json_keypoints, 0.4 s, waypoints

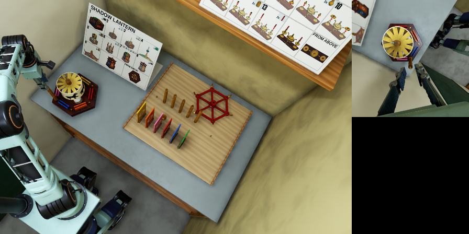R 365 396 222, -1 0 -100, -71 -70 1, 31. Base. Camera 156 -275 1321, 34 9 -93, 53 -84 12
{"arm": {"points": [366.8, 395.5, 342.3, 383.3, 413.8, 222.2, 347.1, 378.1, 222.5]}, "base": [0.0, 0.0, 0.000]}

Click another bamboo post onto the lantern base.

{"arm": {"points": [403.5, 342.1, 388.9, 421.1, 361.5, 268.8, 382.8, 323.7, 269.1]}, "base": [0.0, -0.1, 0.000]}
